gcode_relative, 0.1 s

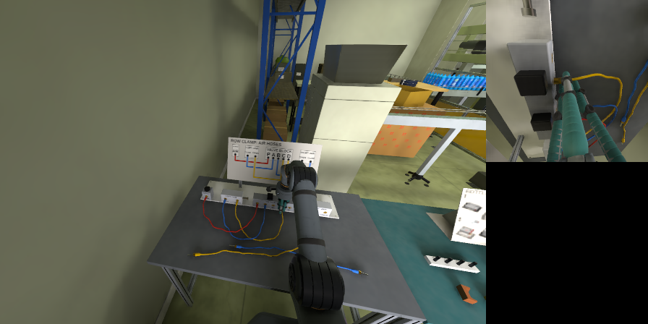R 690 62 51, 1 0 -100, -74 -68 0, 18. Base. Camera 27 184 856, 80 14 -58, 17 -99 0

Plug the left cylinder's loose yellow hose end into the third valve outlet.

G91 G1 X0.0 Y0.0 Z0.0 A0.0 B0.2 C0.1 S11.1
